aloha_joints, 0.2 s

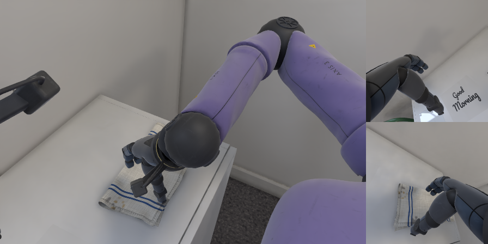R joints 110 48 -97 136 59 -101 113, 474 -214 880, -2 0 -100, 88 -47 -1, 83, tips 17 -10 104, 26 91 107, 7 91 107. L joints 127 16 -81 97 78 -96 79, 536 21 1076, 0 0 -100, -100 0 0, 83, tips 17 11 104, 26 -92 107, 7 -92 107. Torso joints 205. Camera 294 59 1324, 29 -68 -68, -89 -44 6
[2.221, 0.284, -1.421, 1.696, 1.368, -1.682, 1.385, 1.00, 0.017, 0.011, 0.104, 0.026, -0.092, 0.107, 0.007, -0.092, 0.107, 1.923, 0.843, -1.689, 2.366, 1.035, -1.763, 1.967, 1.00, 0.017, -0.010, 0.104, 0.026, 0.091, 0.107, 0.007, 0.091, 0.107, 0.205]

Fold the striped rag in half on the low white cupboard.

[2.221, 0.284, -1.421, 1.696, 1.368, -1.683, 1.385, 1.00, 0.017, 0.011, 0.104, 0.026, -0.092, 0.107, 0.007, -0.092, 0.107, 1.961, 0.917, -1.668, 2.398, 1.036, -1.680, 1.791, 1.00, 0.017, -0.010, 0.104, 0.026, 0.090, 0.107, 0.007, 0.092, 0.106, 0.206]
